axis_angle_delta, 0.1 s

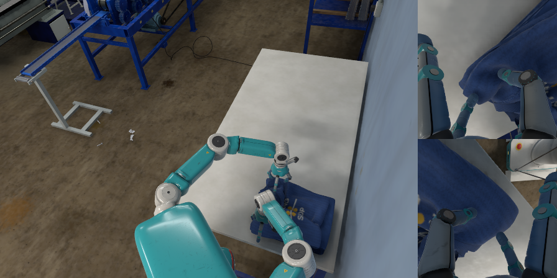R 397 131 111, 5 6 -100, -65 76 1, 46, tips 0 -30 123, 94 0 110, 0 29 123, -96 0 109. L 583 288 116, 0 0 -100, 65 -76 0, 47, tips 0 30 124, 93 0 112, 0 -30 123, -93 0 111. Base. Camera 3 -422 1425, 23 64 -74, 89 -44 -11

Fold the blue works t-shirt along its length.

right position: 0.1 0.0 0.0; rotation: 0.35 -0.93 -0.06 0.1; thumb: 0.0 0.0 0.0; index: 0.2 0.0 -0.2; middle: 0.0 0.0 0.0; ring: 0.0 0.0 -0.1
left position: 0.0 0.0 -0.1; thumb: 0.0 0.0 0.0; index: 0.3 0.0 -0.3; middle: 0.0 0.0 0.0; ring: -0.3 0.0 -0.3
base: 0.0 0.0 0.0
